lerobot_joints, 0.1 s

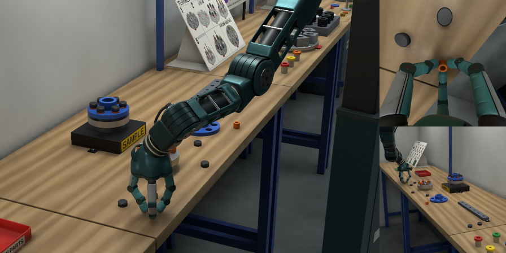R joints -87 46 43 -39 -81 -100, 174 545 20, 0 0 -100, -98 -18 0, 21, tips 0 -19 152, 16 9 153, -16 9 153. Torso joints 725. Base. Camera -645 1513 760, 55 -74 -39, -80 -60 1
{"j1.pos": -87.3, "j2.pos": 46.5, "j3.pos": 42.8, "j4.pos": -39.3, "j5.pos": -81.1, "j6.pos": -99.7, "grip.pos": 14, "thumb_x.pos": 0.0, "thumb_y.pos": -18.6, "thumb_z.pos": 152.3, "index_x.pos": 16.2, "index_y.pos": 9.3, "index_z.pos": 152.7, "middle_x.pos": -16.3, "middle_y.pos": 9.4, "middle_z.pos": 152.7, "t1.pos": 725.1, "forward.pos": 0.0, "left.pos": 0.0, "turn_left.pos": 0.0}

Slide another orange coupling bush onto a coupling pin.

{"j1.pos": -87.3, "j2.pos": 46.4, "j3.pos": 42.9, "j4.pos": -39.3, "j5.pos": -81.1, "j6.pos": -99.7, "grip.pos": 8, "thumb_x.pos": 0.0, "thumb_y.pos": -13.6, "thumb_z.pos": 152.3, "index_x.pos": 11.2, "index_y.pos": 6.3, "index_z.pos": 152.7, "middle_x.pos": -11.3, "middle_y.pos": 6.4, "middle_z.pos": 152.7, "t1.pos": 725.1, "forward.pos": 0.0, "left.pos": 0.0, "turn_left.pos": 0.0}
